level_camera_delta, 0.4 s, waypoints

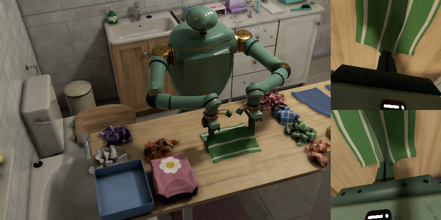R 146 1166 1259, 0 100 -1, 26 -2 -96, 3. L 355 1168 1315, 0 100 -2, -26 2 97, 3. Base. Camera 1243, -4 62 79, 100 7 0

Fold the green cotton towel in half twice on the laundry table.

R501445492488500497502 L500444493488500497502 B500500500
